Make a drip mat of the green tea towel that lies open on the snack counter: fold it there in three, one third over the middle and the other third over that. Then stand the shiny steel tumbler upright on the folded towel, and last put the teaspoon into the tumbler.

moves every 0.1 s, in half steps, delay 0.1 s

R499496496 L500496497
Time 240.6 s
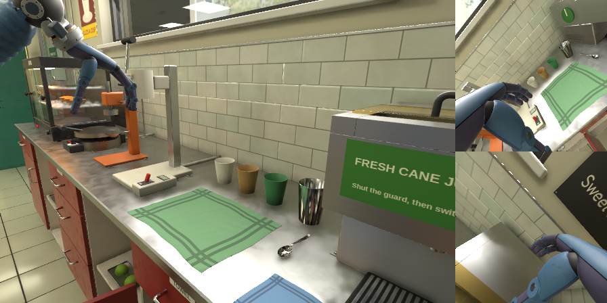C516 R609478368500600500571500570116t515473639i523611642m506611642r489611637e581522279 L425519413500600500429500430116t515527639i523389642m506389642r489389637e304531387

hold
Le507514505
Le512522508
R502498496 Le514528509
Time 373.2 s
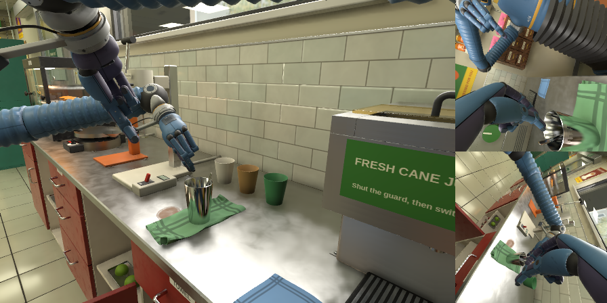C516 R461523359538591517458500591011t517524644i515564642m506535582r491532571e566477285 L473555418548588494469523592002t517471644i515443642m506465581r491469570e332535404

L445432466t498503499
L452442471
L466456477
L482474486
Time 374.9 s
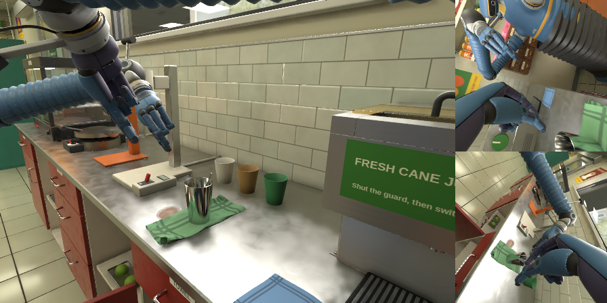C516 R460523359538591517458500591011t517524644i515564642m506535582r491532571e566477284 L462542411548588494470523592004t516473644i515443642m506465581r491469570e322529400

hold
hold
hold
hold
Li500501500m499500501
hold
Lt499501500
hold
Li501500500
hold
hold
hold
hold
hold
hold
hold
hold
hold
hold
hold
hold
hold
hold
hold
hold
Lm501500500
Li499500500
hold
hold
Li499501500
hold
hold
hold
hold
Lm500500501
hold
hold
hold
hold
hold
hold
hold
hold
hold
hold
hold
hold
hold
hold
hold
hold
hold
hold
hold
Lt499500499
hold
hold
hold
hold
hold
hold
hold
hold
hold
hold
hold
hold
hold
Lt499503500
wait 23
Lt499500499
hold
hold
Lt499502499
hold
hold
hold
hold
hold
hold
hold
hold
Lt499503500
hold
hold
hold
hold
hold
hold
hold
hold
hold
hold
hold
hold
hold
hold
hold
hold
hold
hold
hold
Lt499501499
done
